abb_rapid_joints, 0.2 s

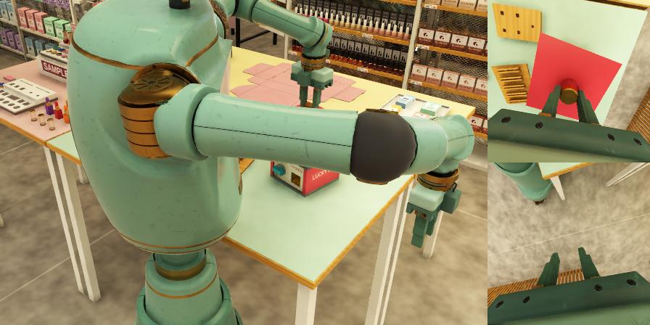R joints 99 24 -114 85 -106 81 -108, 507 -131 223, 0 0 -100, 61 80 0, 37. L joints 45 88 -54 127 111 -97 -62, 319 396 243, 0 0 -100, 76 -65 0, 31. Torso joints 415. Base. Camera 206 -884 831, -5 85 -52, 100 6 0
T_ROB_R: MoveAbsJ [99.4,24.0,-114.2,84.7,-105.9,81.4,-107.7], vmax, fine, tool0;
T_ROB_R: g_MoveTo 36.6;
T_ROB_L: MoveAbsJ [45.4,87.8,-54.0,126.6,111.1,-97.4,-62.2], vmax, fine, tool0;
T_ROB_L: g_MoveTo 30.8;
Set_torso [414.9];
Set_base [0.0,0.0,0.0];

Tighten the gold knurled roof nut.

T_ROB_R: MoveAbsJ [99.4,23.9,-114.2,84.6,-105.9,81.4,-107.8], vmax, fine, tool0;
T_ROB_L: MoveAbsJ [44.7,87.5,-53.0,126.1,111.4,-98.0,-90.7], vmax, fine, tool0;
T_ROB_L: g_MoveTo 0.4;
Set_base [0.1,0.0,0.0];
